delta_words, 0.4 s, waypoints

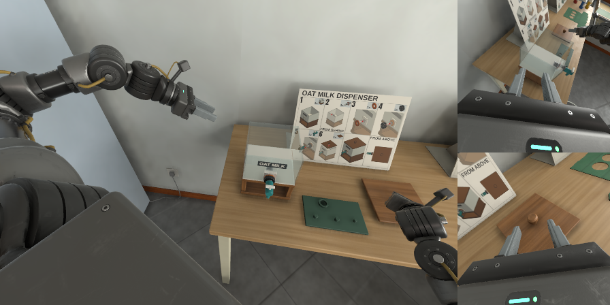R 577 571 342, 58 54 61, 73 0 -69, 55. L -54 349 521, 80 58 15, 18 0 -98, 34. Base. Camera 653, 0 71 71, 100 0 0

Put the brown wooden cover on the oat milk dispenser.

R right 36 down 47 away 46 tipnear 1 close 9 L right 0 tipaway 0
